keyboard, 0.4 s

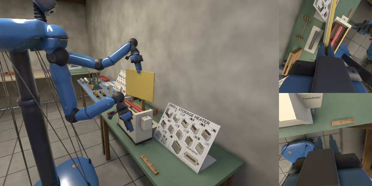R -59 521 817, 30 95 -2, 54 -18 -82, 27. L 1 210 1151, 24 94 -25, -67 -3 -75, 12. Base. Camera 708, 0 32 95, 100 0 0

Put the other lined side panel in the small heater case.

L> a7 f8 s39 k1 e16 l3 x11
